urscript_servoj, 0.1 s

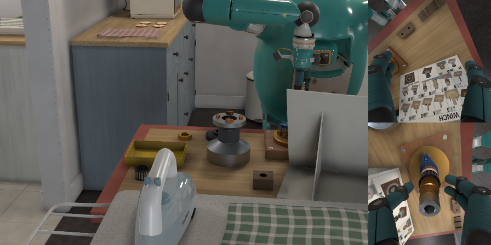R joints 109 68 -76 122 101 -87 -81, 407 -148 162, 0 0 -100, -93 36 0, 56, tips 0 -38 145, 12 35 146, -12 35 146. L joints 118 62 -64 95 -71 106 106, 479 151 303, 0 0 -100, 75 67 0, 126, tips 0 75 145, 12 -74 147, -12 -74 147. Torso joints 433. Camera 1777 -532 610, -93 4 -35, 4 100 0
servoj([1.9023, 1.1860, -1.3193, 2.1237, 1.7703, -1.5107, -1.4163]) # right
rq_move(142) # right
set_thumb([0.000, -0.038, 0.145]) # right
set_index([0.012, 0.035, 0.146]) # right
set_middle([-0.012, 0.035, 0.146]) # right
servoj([2.0511, 1.0748, -1.1255, 1.6639, -1.2455, 1.8525, 1.8499]) # left
rq_move(0) # left
set_thumb([0.000, 0.075, 0.145]) # left
set_index([0.012, -0.074, 0.147]) # left
set_middle([-0.012, -0.074, 0.147]) # left
set_torso([0.433])

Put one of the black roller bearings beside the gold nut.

servoj([1.8741, 1.1834, -1.3311, 2.1322, 1.7361, -1.4886, -1.4126]) # right
rq_move(141) # right
set_index([0.012, 0.036, 0.146]) # right
set_middle([-0.012, 0.036, 0.147]) # right
